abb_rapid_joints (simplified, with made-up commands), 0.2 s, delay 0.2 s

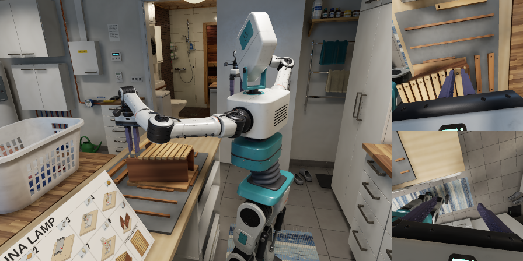R joints -8 122 34 103 -53 103 -150, 349 -368 322, 0 0 -100, 0 -100 0, 128. L joints 106 68 -89 89 -84 106 -45, 455 430 197, 0 1 -100, 92 39 1, 20. Torso joints 408. Base. Camera -419 1098 647, 57 -75 -33, -80 -60 -3
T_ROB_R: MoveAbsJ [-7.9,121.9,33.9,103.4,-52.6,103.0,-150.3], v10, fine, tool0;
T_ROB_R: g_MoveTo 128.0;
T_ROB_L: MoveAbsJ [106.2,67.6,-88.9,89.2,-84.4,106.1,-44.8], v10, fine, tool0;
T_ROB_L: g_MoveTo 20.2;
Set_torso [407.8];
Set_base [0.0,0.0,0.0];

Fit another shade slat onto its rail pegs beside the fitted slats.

T_ROB_R: MoveAbsJ [-7.8,121.8,33.9,103.5,-52.6,102.9,-150.2], v10, fine, tool0;
T_ROB_L: MoveAbsJ [105.4,67.9,-89.0,89.5,-84.2,105.3,-44.7], v20, fine, tool0;
T_ROB_L: g_MoveTo 9.5;
